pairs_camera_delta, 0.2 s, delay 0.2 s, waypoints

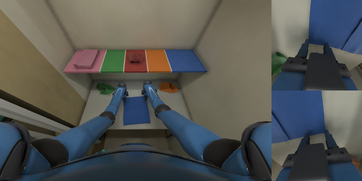R 105 72 982, 0 58 81, -6 -81 58, 54. L -119 91 966, 0 58 81, 14 81 -58, 52. Base. Head 0 54. Camera 1698, 0 -58 -81

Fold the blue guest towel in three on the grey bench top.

R: position x=-4 y=+8 z=+14 rotation rx=-0.1 ry=-1.3 rz=-1.8 grip=-7 | L: position x=-2 y=+6 z=+15 grip=-4 | base forward=+0 left=+0 turn_left=+0.0
